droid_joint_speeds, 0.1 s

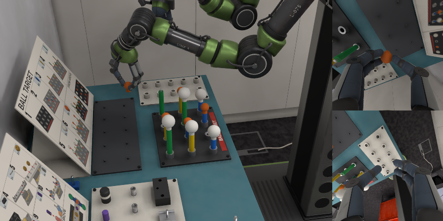R joints -7 11 122 34 -106 141, 497 -113 206, 0 0 -100, -45 -89 0, 26, tips 0 -22 146, 12 21 147, -12 21 147. L joints -15 23 90 12 -73 162, 637 48 121, 1 0 -100, 83 -56 1, 17, tips 0 17 144, 12 -17 146, -12 -18 146. Torso joints 697. Base. Camera 616 1215 843, -7 -81 -59, -99 12 -4

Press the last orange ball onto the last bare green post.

[0.00, 0.00, 0.00, 0.00, 0.00, 0.00, 0.79, 0.000, 0.000, 0.000, 0.000, 0.000, 0.000, 0.000, 0.000, 0.000, 0.08, -0.40, 0.87, 0.03, -0.47, 0.03, 0.98, 0.000, 0.000, 0.000, 0.000, 0.000, 0.000, 0.000, 0.000, 0.000, 0.000, 0.000, 0.000, 0.00]
